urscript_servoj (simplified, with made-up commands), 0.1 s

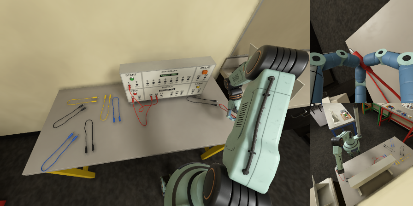R joints 34 52 90 -34 65 -32, 300 -376 97, -61 -23 -75, 71 26 -66, 10, tips 0 -12 131, 12 6 132, -12 5 132. Torso joints 320. Base. Head -9 54. Camera 40 199 762, 58 -9 -81, -15 -99 0
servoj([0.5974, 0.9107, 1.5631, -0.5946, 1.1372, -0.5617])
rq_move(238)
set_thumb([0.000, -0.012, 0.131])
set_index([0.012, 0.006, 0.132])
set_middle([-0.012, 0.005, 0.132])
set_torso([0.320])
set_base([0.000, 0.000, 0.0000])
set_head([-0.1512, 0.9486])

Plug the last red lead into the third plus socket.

servoj([0.4660, 0.8186, 1.7099, -0.7347, 1.1152, -0.5960])
rq_move(255)
set_thumb([0.000, -0.011, 0.131])
set_index([0.004, 0.004, 0.127])
set_middle([-0.004, 0.004, 0.127])
set_base([0.000, 0.000, -0.0001])
set_head([-0.1482, 0.9479])
